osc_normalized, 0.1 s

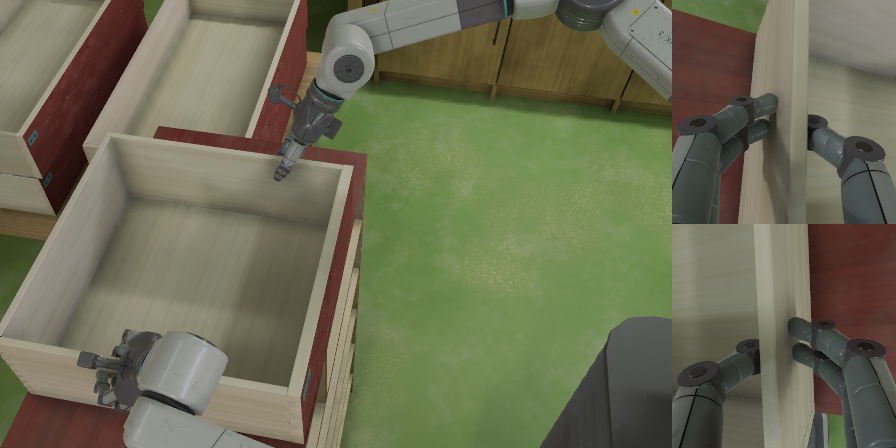R 723 -263 1216, 42 25 -87, 0 -96 -27, 6, tips 0 -12 145, 12 10 146, -12 13 146. L 866 141 1216, 64 -26 -72, 0 -94 34, 6, tips 0 9 145, 12 -12 146, -12 -17 146. Camera 497 511 2077, 10 -61 -78, -98 -18 1

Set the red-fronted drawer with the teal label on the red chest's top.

[0.002, 0.001, -0.015, 0.000, 0.000, 0.000, 1.00, 0.000, -0.047, 0.031, 0.000, 0.040, 0.023, 0.000, 0.038, 0.019, 0.002, 0.001, -0.012, 0.005, 0.001, 0.000, 1.00, 0.000, 0.046, 0.032, 0.000, -0.039, 0.022, 0.000, -0.043, 0.020]
